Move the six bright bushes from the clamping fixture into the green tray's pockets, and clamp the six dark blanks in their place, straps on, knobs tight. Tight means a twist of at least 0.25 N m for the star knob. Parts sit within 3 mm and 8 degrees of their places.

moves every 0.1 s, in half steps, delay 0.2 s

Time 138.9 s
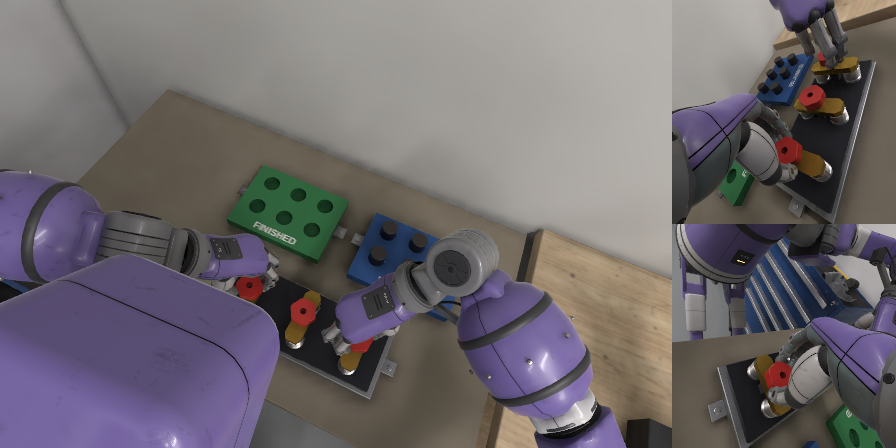C561 R519652287499600500407499463033t517523624i525570625m506570625r490542556e575618237 L476652307499600500413499451032t513477624i524430626m506430625r490457556e379598302

R498500501500380496500t499529490r500501500 L502500495502380499500
R500500500500382496500t499524493i497487497m500489496e438416549 L502500495502382499500t505476493i498515496m500511496e630450513
R500500500499418496500t499509498i499495499m500496499e453408523 L503498497502418499500t501491498i499506499m500504499
R500500500500466496500t500499500i500499500m500500501r500499500 L501498497503466501500t500501500i500499500m500499500
Rt500499500i500501500m500501500e491486504 Li500499500
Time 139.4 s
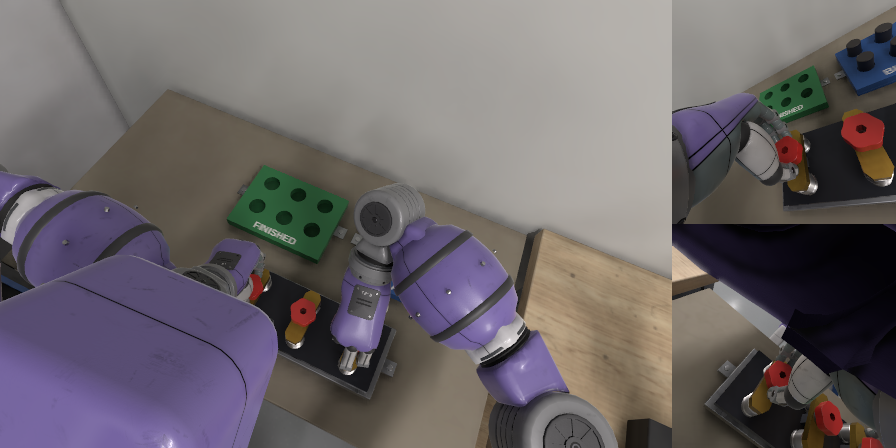C561 R519652287499600500483500402033t518523624i525571625m506570625r490543556e561608254 L475652307500600499496499400032t514477624i524429626m506430625r490457555e405593310

R502502499501498497500t499499500i500502500m500502500 L502500499500498500500t500502500i500499500m500499500
Rt499498500i500502500m500502500 Lt501502500i500499500m500499500
Rt499495500i500504500m500505500r500500501 L502500499t501505500i500496500m500496500r500501501
Rt498492500i499507500m501508500r500499505 Lt501508500i499492499m500490500r500501505
Rt498494500i499505500m501505500r500499506 Lt500506500i499494499m501492500r500502507
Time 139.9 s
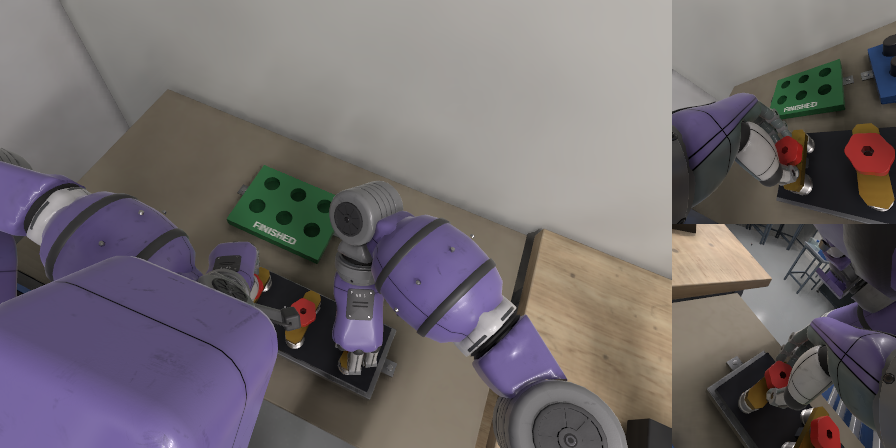C561 R519652287500600500497500400039t518520624i525574626m505573625r490542556e558602254 L476652307500600500511500401038t514480624i524426626m506428625r490457555e410591310

Rt498498500r500499506 Lt500503500i500498500m501497500r500502507
R500500500500522500500t499500500r500499505e503482490 L500500500500522500500r500501505
R500500500500568500500r500499504e519476471 L500500500498570501500r500501503
R500498500500604500500 L498500501498606501500r500500502e385536488
R500498500500618500500r500500501 L498500501500618500500
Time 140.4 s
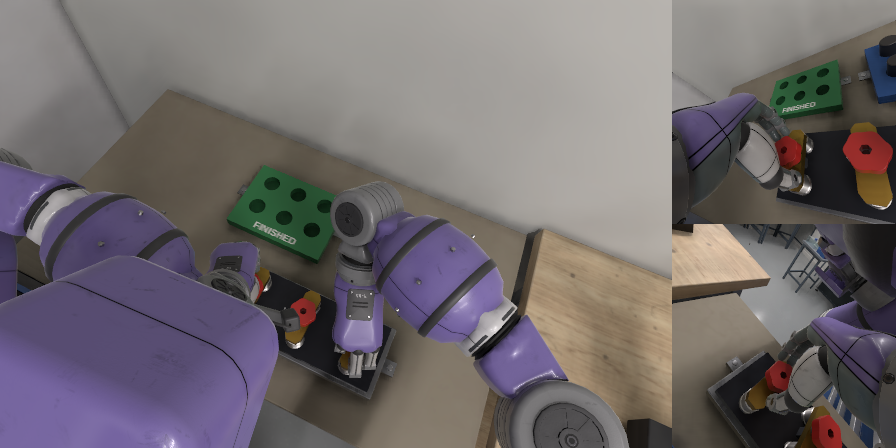C561 R519652287500600500491500400051t515513624i524580626m506580626r490541563e558601254 L476652306500600500505500400052t515487624i524420626m506420625r490459564e409592310

R500498500501616502500 L498498501501616497500
R500500500501606502500 L500498500499606498500
R500500500501600502500 L501498502499598498500e442538480
R502500499501598502500e544514420 L501500502499598498500
R502498499501594502500 L498500501499594498500
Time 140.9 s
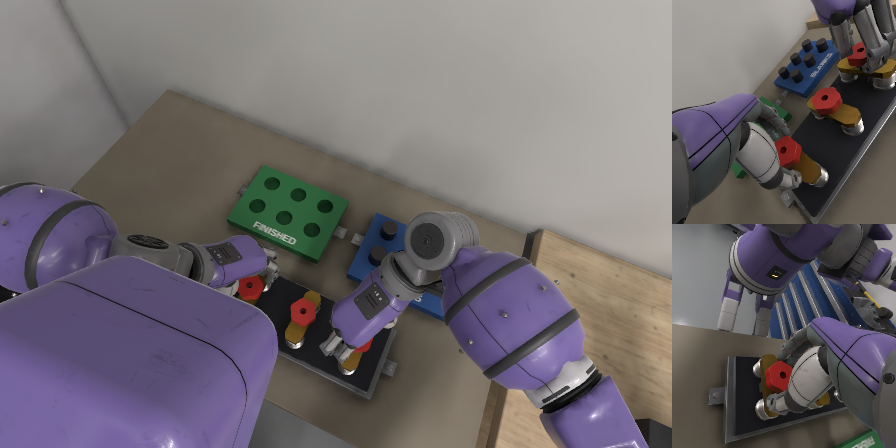C561 R519652287501600500412501452051t515513624i524580626m507580626r490540566e570600238 L476652306499600500420499441051t515487624i524420626m507420625r490459566e382604306

R502498499501594502500 L501498502499594498500e513546516
R500498500500598500500 L501498502497598499500
R500500500500600500500 L500502500498600501500
R499500498503594501500 L500500500500594500500
R499500498503586501500e499476460 L500500500500588500500
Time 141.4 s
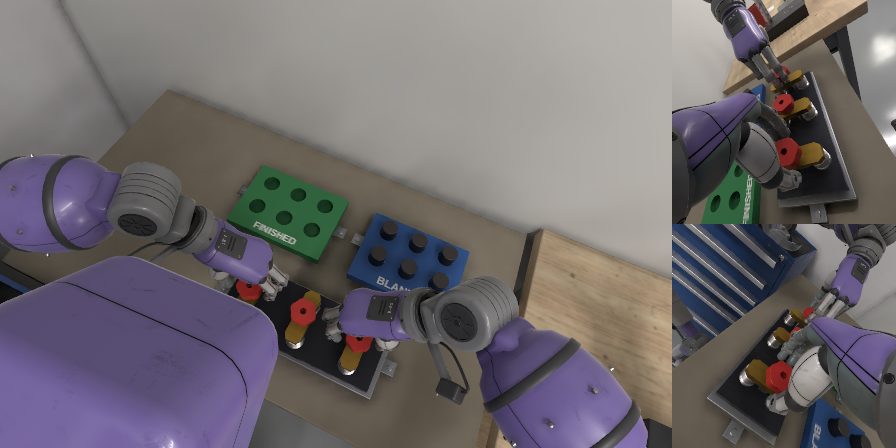C561 R519652287501600499408501539051t515513624i524580626m507579626r490540566e579600218 L475652306499600500403499525051t515487624i524420626m507420625r490459566e381614307

R499498498501580502500e500494483 L500500500500582500500
R500498500500584500500e503508503 L500500500500584500500
R500500500500586500500e500516528 L500500500501586502500
R499500503502590499500e497518553 L500502500501588502500e581496519
R499500503500600500500e482504580 L501502502501598502500
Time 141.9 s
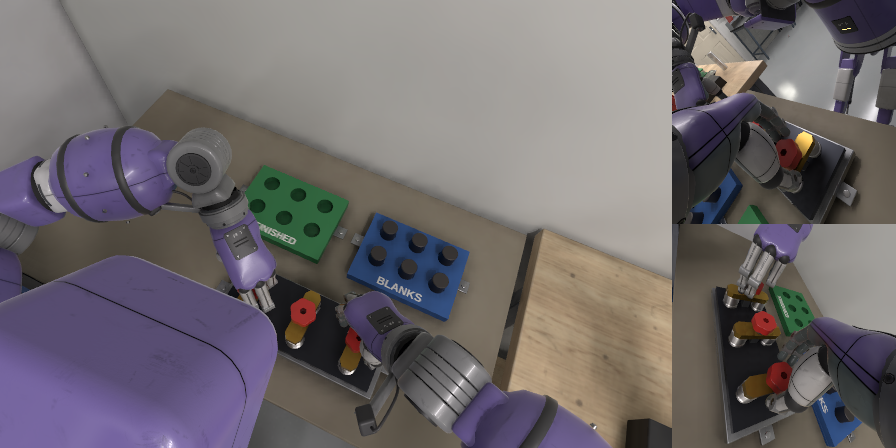C561 R519652287500600499464501593051t515513624i524580626m507579626r490540566e579597210 L475652306501600500452500588051t515487624i524420626m507420625r490459566e397618314

R499500503500614500500 L501500502501614502500e597472506
R501500502500622500500e438462615 L502500499503622501500e588434495
R500500500499616498500t500503500i499497500m500497500 L500500500503614501500t500497500i500503500m500503500e573412484
R499500498499576498500t500509500i499491500m500491500 L498500501503574503500t500491500i500509500m500509500e545434484
R499498498499522496500t500512500i500488500m500488500 L498500501501522502500t500488500i500512500m500512500e513460489
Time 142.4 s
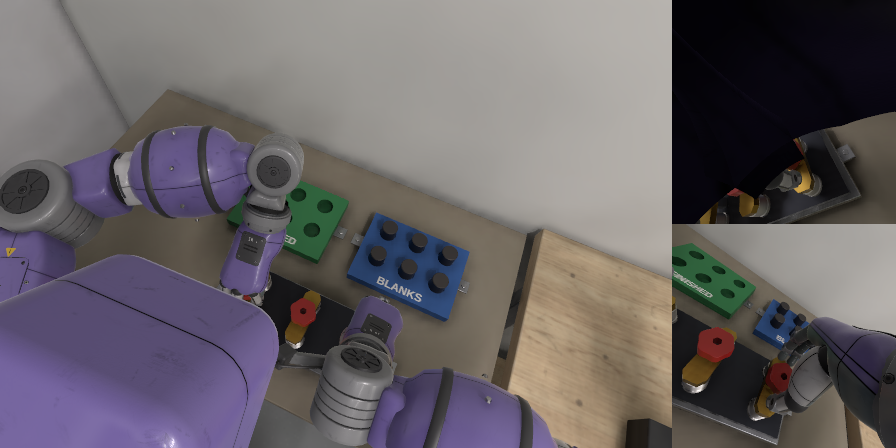C561 R519652288499600500556501583051t515513624i524580626m507579626r490540566e572594231 L476652306501600499545500590051t515487624i524420626m507420625r490459566e419611317

R501500497499458498500t500511500i500489500m500489500 L500498500500458500500t500489500i500511500m500511500e479478496
R499502498498406501500t500500499i500498500m500499500 L502498499502406499500t500502500m500502500
R499502498498384501500t500511497i499494498m500495497r500500499 L500498500502384499500t502490498i498506498m499505498r500500499
R499502498500384500500t501522494i498489496m499489495r500500497e556554398 L500500500500384500500t503478494i497511496m499510495r500500497e410504495
R499500498500388500500t502530491i498484495m499485494 L501500502500388500500t504468490i497514495m499514494
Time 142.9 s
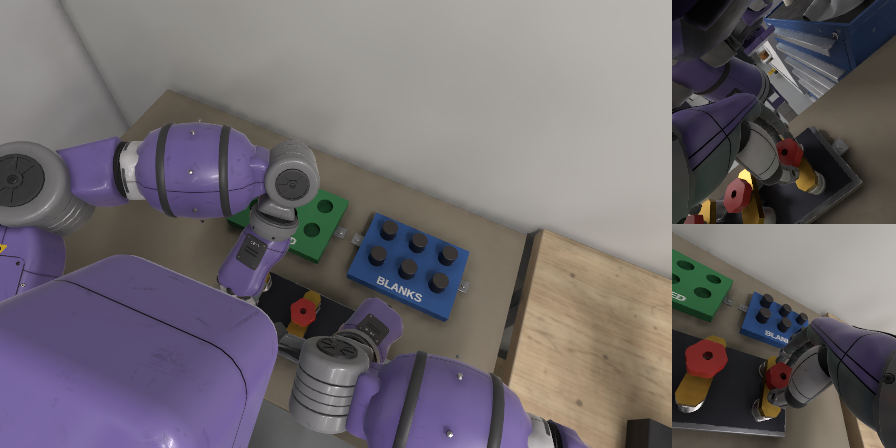C561 R519652287499600500556500583036t516520625i524571626m506571627r490540566e572595231 L475652306500600500544500590036t514481625i525430626m507429626r490459566e419601314

R499500498500398500500r500500497 L500498500500398500500t504470491i498515496r500500497e411494482
R500500500501398502500i498483496m500485495r500500497 L498498501499398498500t504470491i498517496m500515495r500500497
R500500500501402502500 L498498501499400498500
R500500500501402502500r500500497e504538511 L498498501499400498500r500499497e415512471
R500500500501400502500e501550536 L498498501499400498500
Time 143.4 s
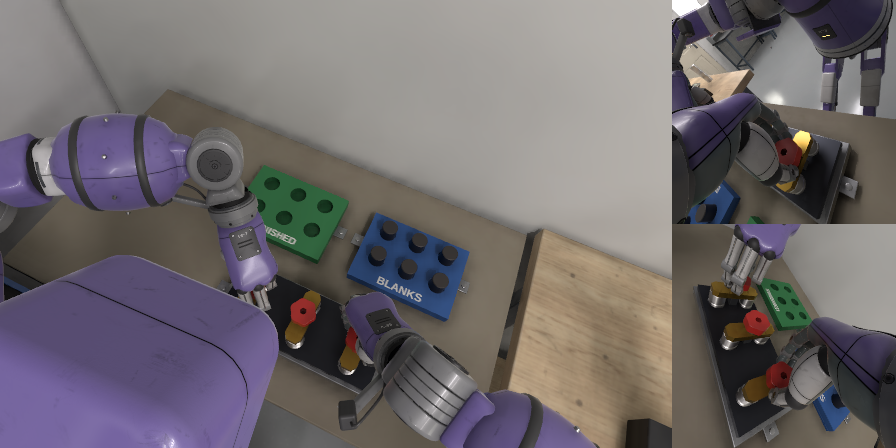C561 R519652287501600499461501592033t516522624i523571625m506570625r490540562e582607212 L476652306499600501450499586033t514478624i524431626m505430625r490459561e396601311

R500500500498400501500r500501497 L498498501500400500500
R500500500500402500500 L497498499502402499500t506471491i497517495m500516494r500499497
R500500500500408500500 L497498499501408497500e467480472
R500500500500416500500t501528491r500501499 L497500497499414498500e482498488
R498500501500416500500 L497500497500414500500e500514504
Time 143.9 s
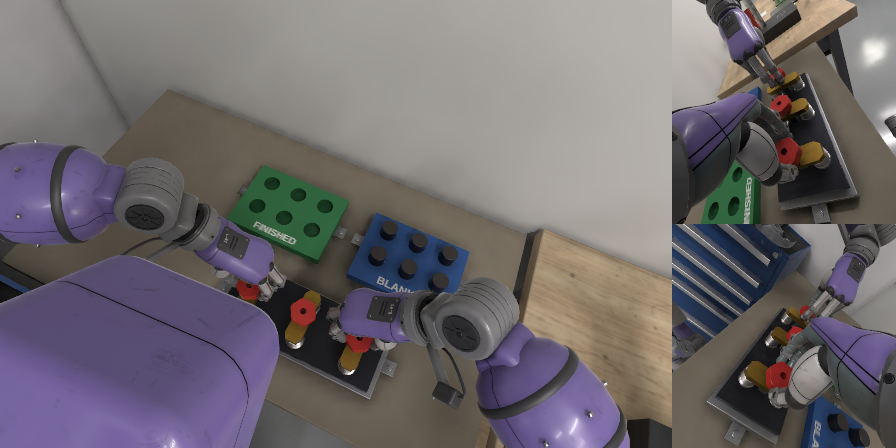C561 R519652287500600500403500526033t516522624i523570626m506570625r490541557e581617223 L476652306499600500401499513032t514478624i525431626m506430625r490458558e379599303

R498500501500412500500e464498572 L497500497501412502500e521520520
R497500499501410497500m500486495r500501499 L497500499500408500500e542520531
R498500501501400497500e452490573 L497500497502398499500e572508540
R498500501501386497500e443476574 L499500496500386500500
R498502501501378497500 L500500496500378500500t504473491i496519494r500499500
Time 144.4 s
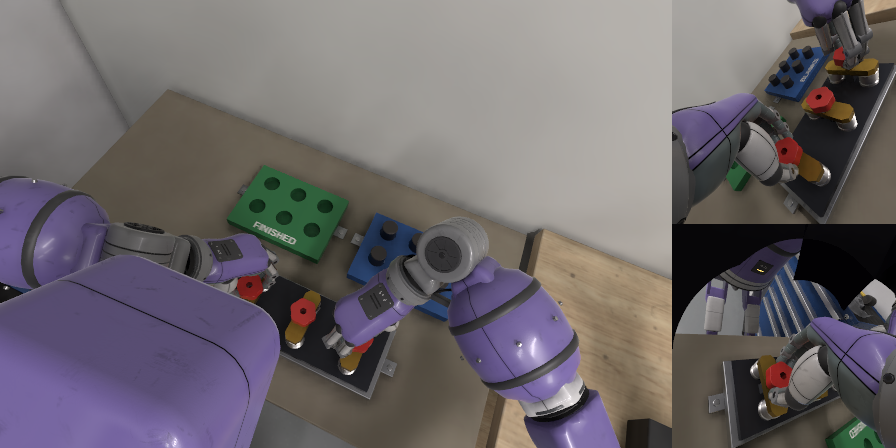C561 R519652287499600500414500448033t515522624i523570626m506570625r490542556e572618241 L476652307499600499422499438032t514478624i525430626m506430625r490458556e382601305

R498502501501386497500t500523493i499487496m500489496e442418544 L499500496503382501500t503478494i497515496m500513496e630444513
R499500503499422498500t500509498i500495499m500496499e457412521 L499500496503418503500t501491499i499506499m500505499r500500499
R500500500499466498500t499499500i499500500m500501500 L499500496501464502500t499500500i501500500m500499500r500501500
Rt500499500i499501500m500501500 Lt500501500i500499500m500499500
R500502500502498499500t499499500i499502500m500502500 Lt500502500i500499500m500499500
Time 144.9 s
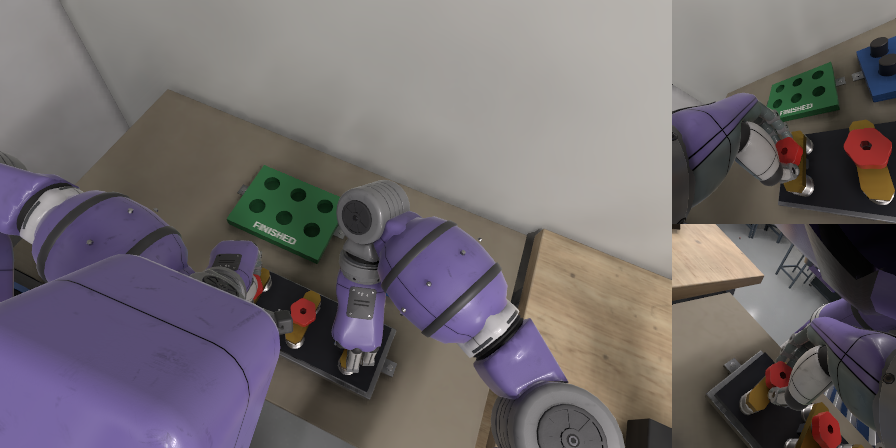C561 R519652287500600499493499400034t516522624i524571626m506570625r490543556e559605255 L476652307500600500507500400033t515478624i525429626m506429626r490457556e409592311

Rt499498500i500502500m500502500 Lt500502500i499498500m500498500
R500500500t499495500i500505500m500505500r500500501 Lt500505500i499495500m500496500r500500501
Rt499493500i500507500m500508500r500499505 Lt500507500i499491499m500491499r500501505
Rt500495500m500506500r500497506 Li499493499m500494499r500502506
R500500500500518500500t500498500i501502500r500498507e503482490 L501500502500518500500t500503500i499498499m501498500r500502506
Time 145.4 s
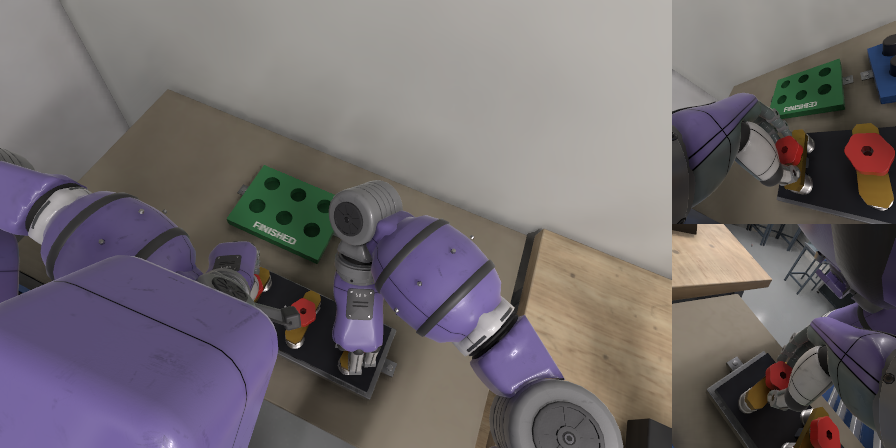C561 R519652287500600500498500400042t515518624i523575626m506574625r490543556e558604255 L476652306500600500511500401041t515481624i525425626m506425626r490458556e410592311

R500500500500564500500r500499505e519474471 L501500502500564500500r500501505
R500500500502604499500r500500504 L500500500499602498500r500500504
R501500502500616500500 L499498498499616498500i500501500e376552480
R502500499498616501500 L500498500500616500500
R502498499501608502500 L501498502501608497500e411546471
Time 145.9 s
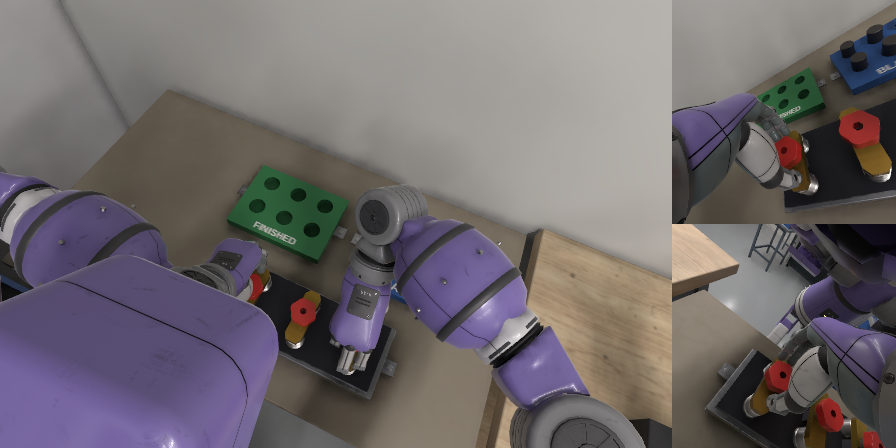C561 R519652287501600501458501409051t515513624i524580626m506580625r490540565e562601250 L476652306499600499471499404051t515486624i524419625m507420626r490460565e398597310

R502498499501602502500 L501500502499602498500
R500498500501598502500e538494418 L498498501499598498500
R500500500501598502500 L499500503499598498500
R500500500500598500500e531508421 L501500502499596498500e510546515
R502500499500600500500 L501498502497598499500e533550528
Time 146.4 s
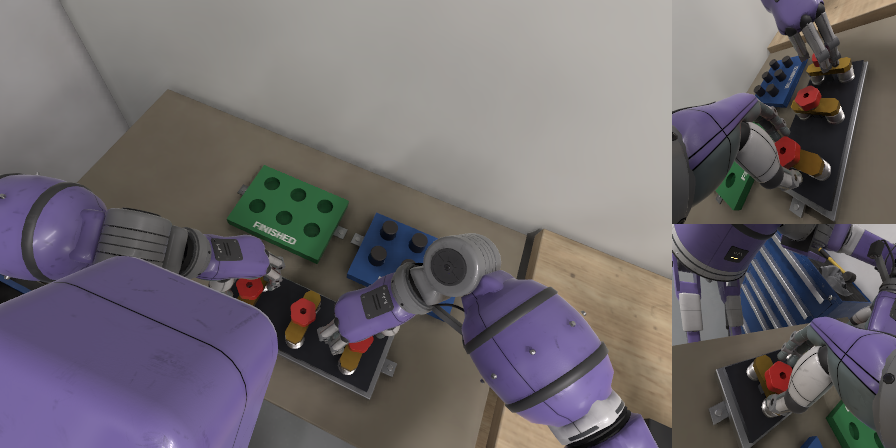C561 R519652287501600500401501485051t515513624i524580626m506580625r490540566e575601230 L475652306498600500404499472051t515487624i524420625m507420626r490460566e378608304

R502500499503598501500 L501500502497600499500
R499498498503592501500 L500500500499594498500
R499498498503586501500 L502500499500586500500
R499500498501582502500e500494483 L502500499501584502500
R499500498500582500500e505516507 L502500499501584502500
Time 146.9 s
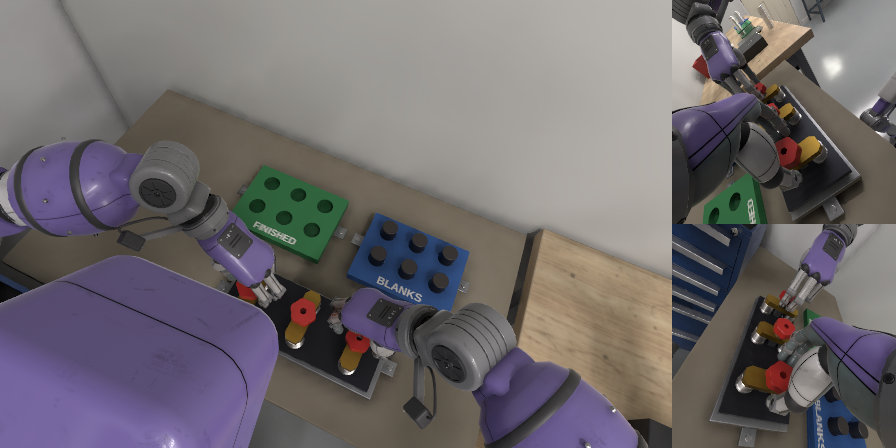C561 R519652287501600499427501568051t515513624i524580626m506580625r490540566e579599212 L475652306500600500418500557051t515487624i524420625m507420626r490460566e386618311

R500500500500588500500e501518530 L501502502501588502500e579494520
R501500502502592499500e494516556 L501502502501590502500e580488518
R499500503500604500500e481510587 L500500500501602502500
R499500503500616500500 L502500499501616502500e592468504
R499500503500622500500 L503500501503622501500e585432492
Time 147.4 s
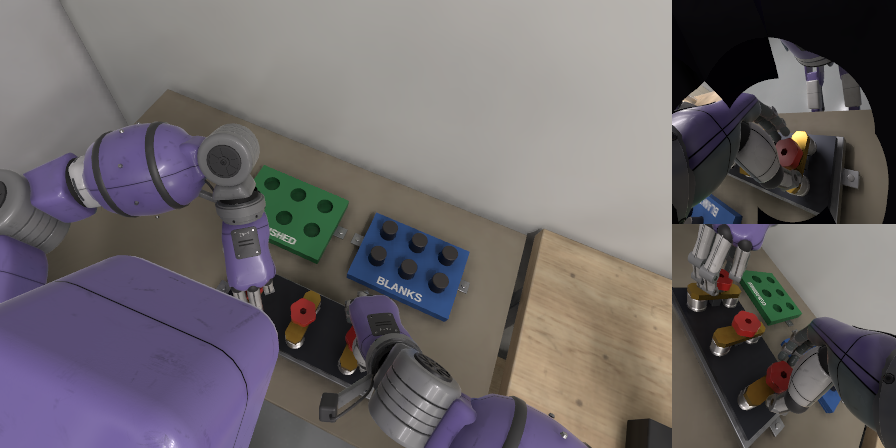C561 R519652287500600499497501600051t515513624i524580626m506580625r490540566e579600215 L475652307500600500484500599051t515487624i524420625m507420626r490460566e406618316

R498500501501612497500t500504501i500496500m500496500 L500498500503610501500t500497500i500503500m500504500e565418485
R499500498500572496500t500509501i500490500m500491500 L498500501501570502500t500491500i500509500m500509500e538446487
R501500497499518496500t500512500i500487500m500488500 L498500501501518502500t500488500i500512500m500513500e507466491
R502500499497452499500t500512500i500493500m500489500e529508458 L500500500502452499500t500489500i500512500m500508500e474470493
R499500498498404501500t500502499i499497499m500499499 L499500498502404499500t500502500i500505500m500501500
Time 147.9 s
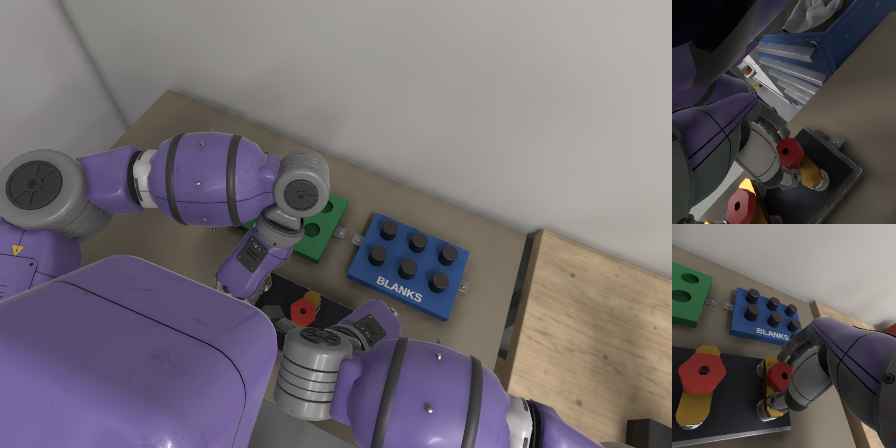C561 R519652287500600501579500561043t515517625i524575626m506576626r490540566e566593239 L475652307500600499570501571044t515483624i524424625m507425626r490460566e425605315

R499500498498384501500t500514497i499493498m500496498r500500499 L499498498500384500500t501493498i499502499m499505498
R499500498500382500500t501524493i498487496m500489495r500500497e556554396 L500500500500384500500t503480495i498506498m499510496r500500497e410504495
R502500499500392500500t501531490i498483495m500485494 L501498502500392500500t504469491i498511496m499515494
R502500499501400502500m500486495r500500497 L500496500499400498500t503470491i498513496r500500497e411496482
R502500499501400502500t501530490i498483495m500485495r500500497 L498498501499400498500t503470491i498514496m500517494r500500497
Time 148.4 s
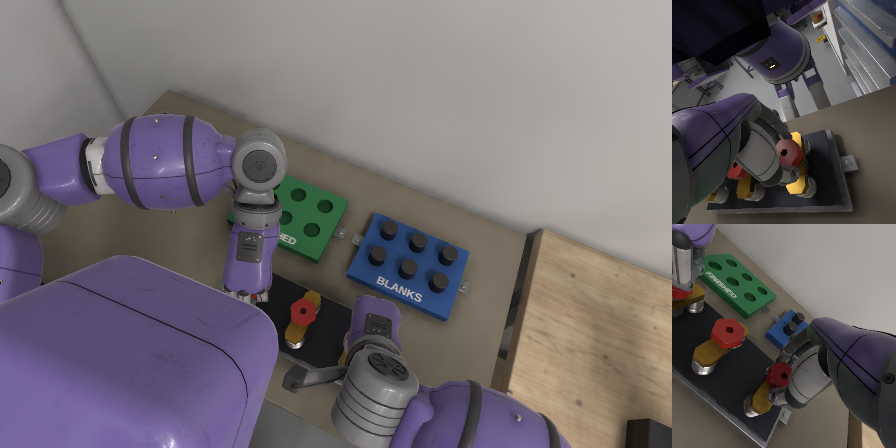C561 R519652287500600499514501599034t516522625i524570626m506571625r490540565e578602220 L475652306500600500500500600034t515480624i524431625m506430626r490460565e409603314

R503500501501402502500 L498498501500404500500
R501500502501400502500r500500497e504540516 L498498501500402500500r500500497
R501500502501400502500e501550540 L498498501502400499500r500499497
R501500502500398500500r500501497 L498498501502398499500
R501500502498404501500 L498498501501406497500
